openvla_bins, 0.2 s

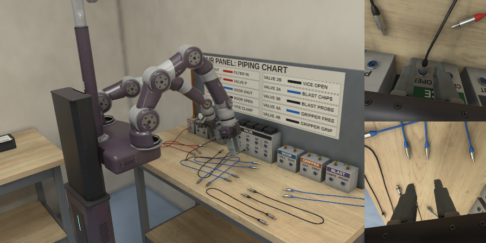R 238 133 1543, 26 95 18, 62 -30 72, 32. L 186 81 1940, 28 83 49, -63 -23 75, 32. Base. Camera 802, -6 -94 -34

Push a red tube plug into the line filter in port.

128 128 128 128 128 128 86 117 121 122 129 145 135 86 128 128 128
